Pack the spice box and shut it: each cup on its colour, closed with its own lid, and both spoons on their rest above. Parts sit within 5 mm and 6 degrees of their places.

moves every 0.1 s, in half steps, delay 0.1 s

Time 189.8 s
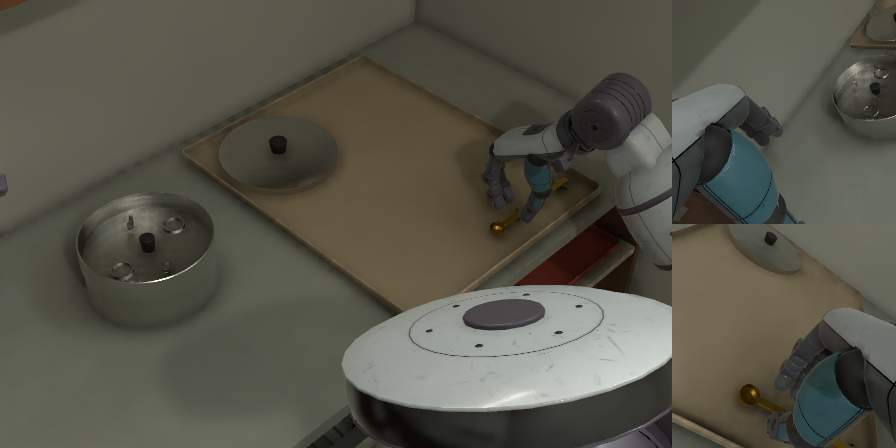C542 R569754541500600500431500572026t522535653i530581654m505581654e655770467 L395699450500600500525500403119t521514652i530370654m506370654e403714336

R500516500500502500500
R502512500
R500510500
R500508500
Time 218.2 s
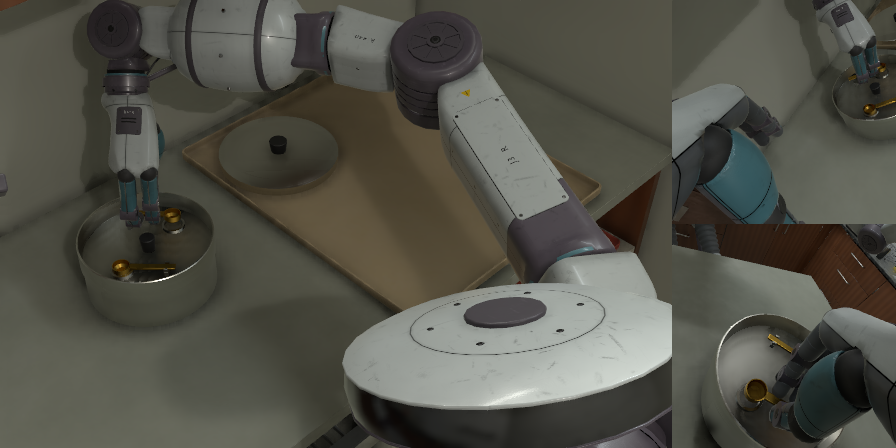C542 R432740521500600500502500400006t521545653i529571654m505571654e532678517 L395699450500600500525500403119t521514652i530370654m506370654e403713336

R500510500
R500510500t500507498m501499500
R500510500
R500508500
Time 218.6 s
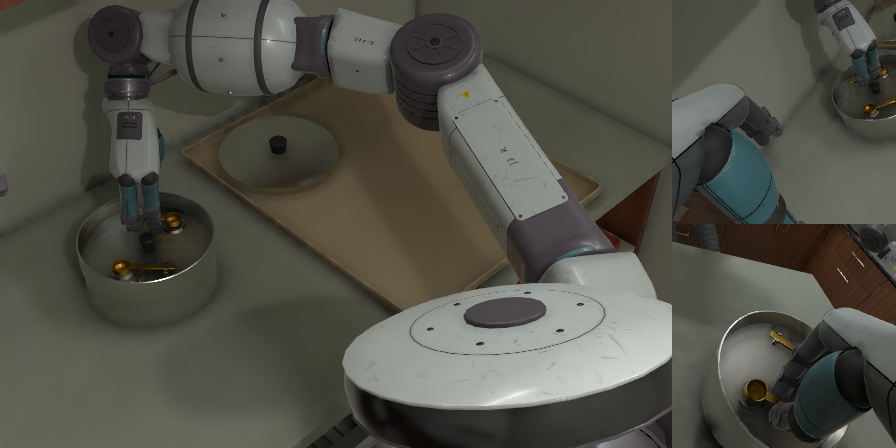C542 R432742521500600500502500400006t521545653i529571654m506572654e532679517 L395699450500600500525500403119t521514652i530370654m506370654e403713336

R500508500
R500506500
R500506500
hold
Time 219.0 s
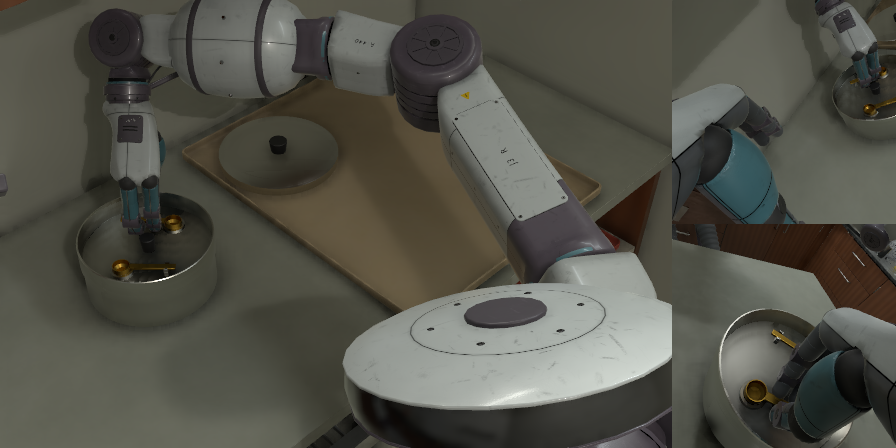C542 R432743521500600500502500400006t521545653i529571654m506572654e532679517 L395699450500600500525500403119t521514652i530370654m506370654e403713336

hold
hold
Rt500504499i500497499
Rt499500500i500499500m500499500
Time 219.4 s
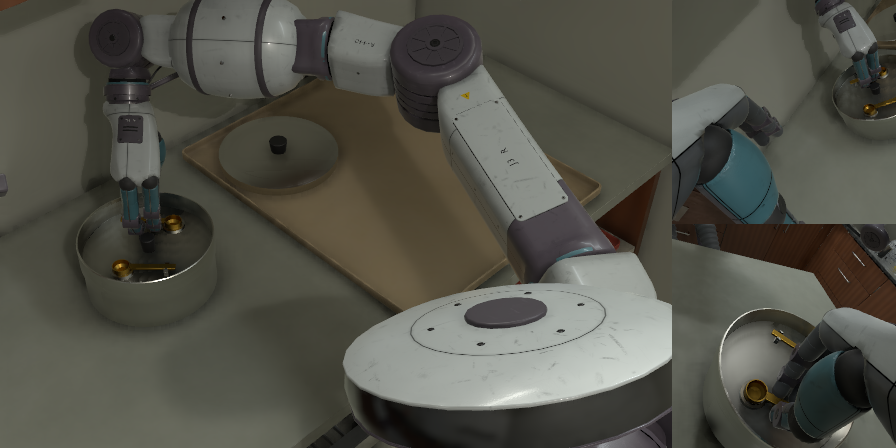C542 R432743521500600500501500400006t521545653i529571654m506572654e532680517 L395699450500600500525500403119t521514652i530370654m506370654e403713336

R500502500t500499500i500501500m500501500
hold
R500498502t500499500i500502500m500502500
R500494500m500502500
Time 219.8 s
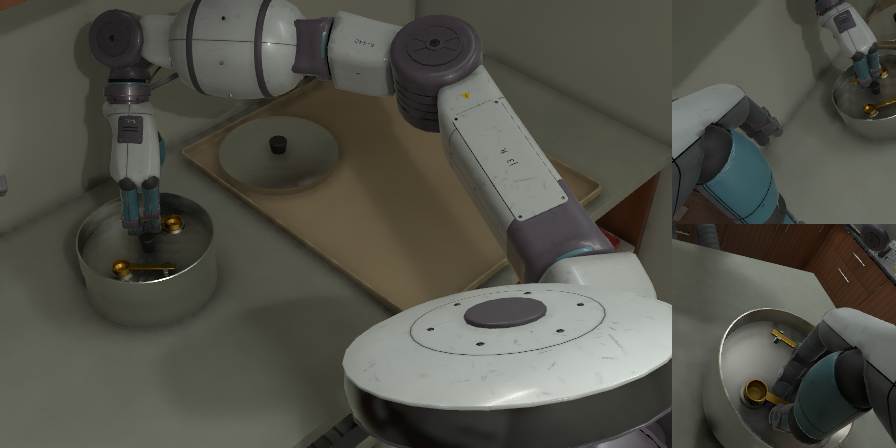C542 R432743521500600500502500400009t521544653i529572654m506573654e532680517 L395699450500600500525500403119t521514652i530370654m506370654e403713336

R500488500t500495500i500505500m500505500
R500486500t500496500i500504500m500503500
R500480500m500502500
R500476500t501498500m500501500
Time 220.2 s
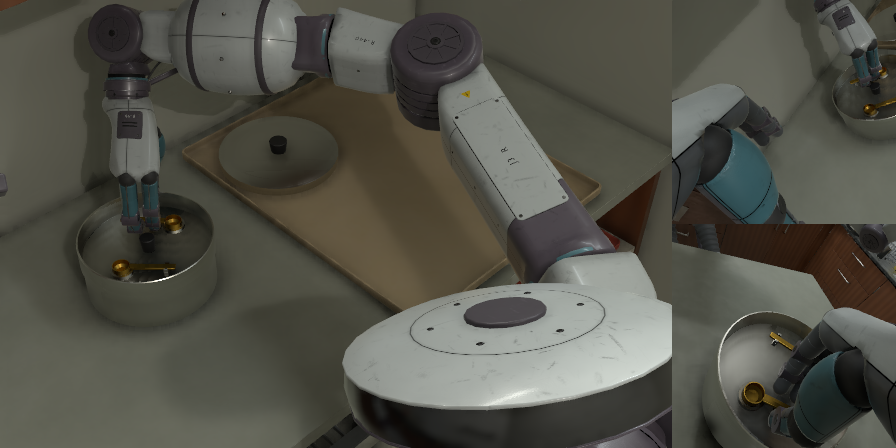C542 R432741521500600500502500400016t521540653i529576654m506577654e532679517 L395699450500600500525500403119t521514652i530370654m506370654e403713336

R500468498
R500466498
R500466498
R500472498
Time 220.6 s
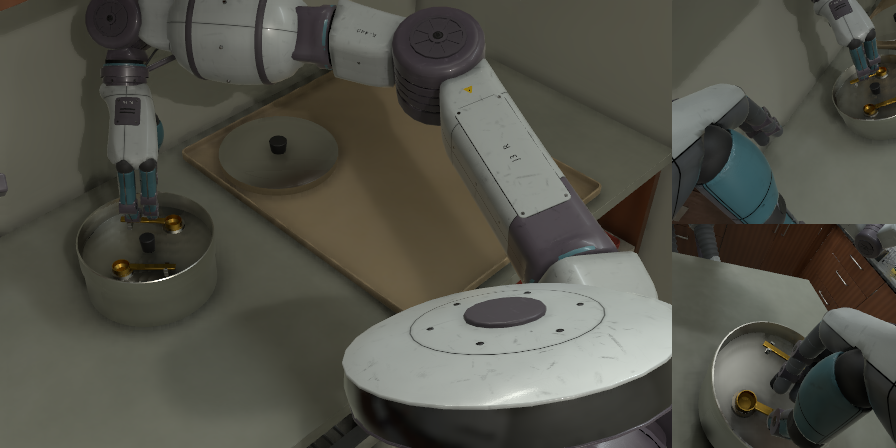C542 R432734521500600500502500400019t521538653i529577654m506578654e533676517 L395699450500600500525500403119t521514652i530370654m506370654e403713336

R500484500
R500494500
hold
hold
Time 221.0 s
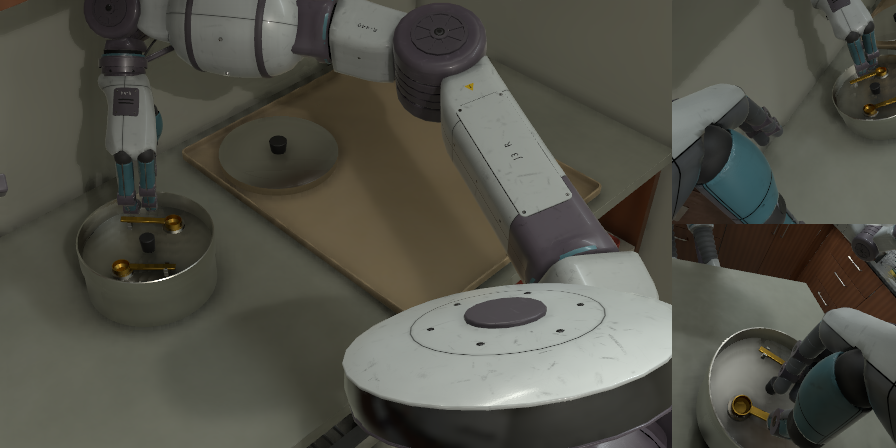C542 R433731521500600500501500400019t521538653i529577654m506578654e533675516 L395699450500600500525500403119t521514652i530370654m506370654e403713336

R500504500
R500508500
R500516502
R500520502
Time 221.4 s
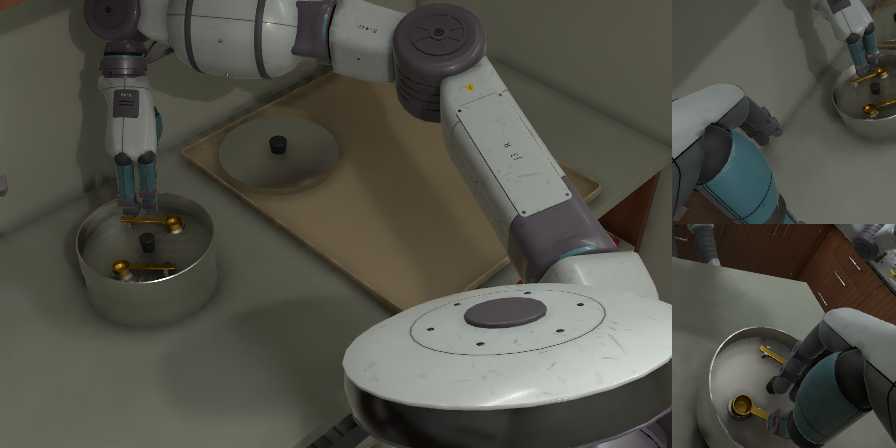C542 R432732521500600500502500400019t521538653i529577654m506578654e533675516 L395699450500600500525500403119t521514652i530370654m506370654e403713336

R500524502
R500524500
R500524500
R500522502
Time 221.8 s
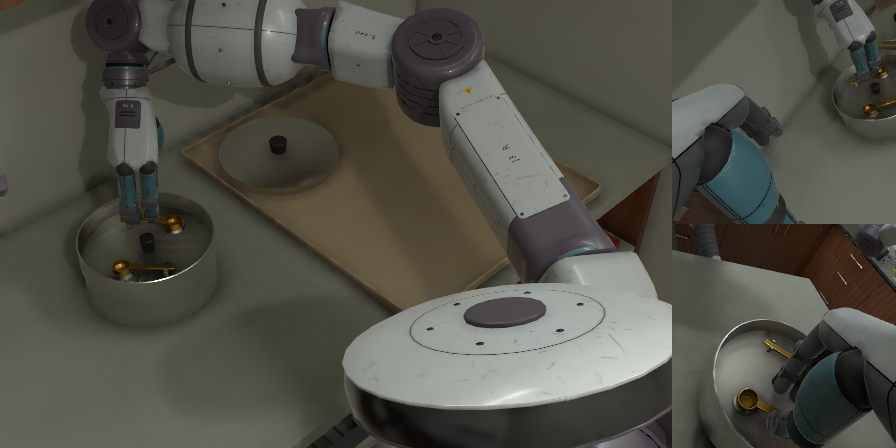C542 R432737521500600500502500400019t521538653i529577654m506578654e532677517 L395699450500600500525500403119t521514652i530370654m506370654e403713336

R500518502
R500516502
R500514500
R500512500
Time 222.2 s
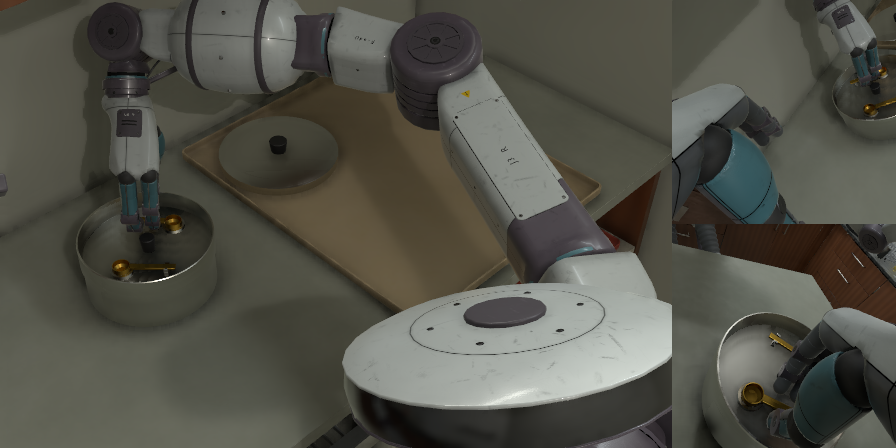C542 R432741521500600500502500400019t521538653i529577654m506578654e532679517 L395699450500600500525500403119t521514652i530370654m506370654e403713336

R498510500
R498508500
hold
hold
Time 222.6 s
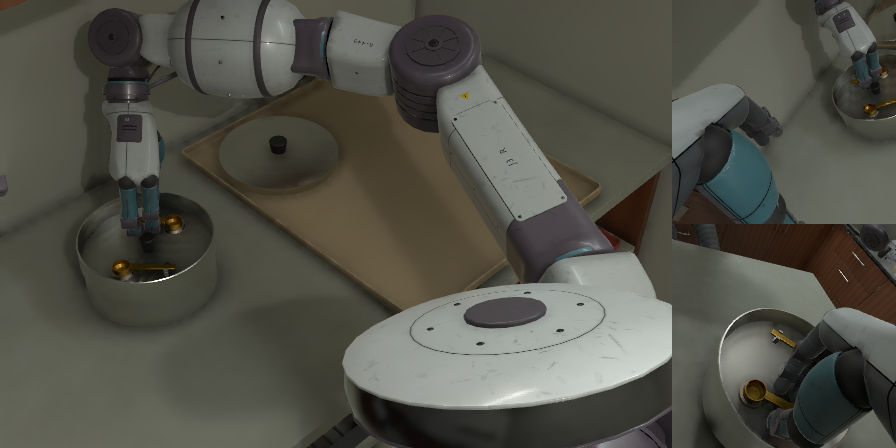C542 R432743521500600500501500400019t521538653i529577654m506577654e532680517 L395699450500600500525500403119t521514652i530370654m506370654e403713336

hold
Rm499497500
hold
hold
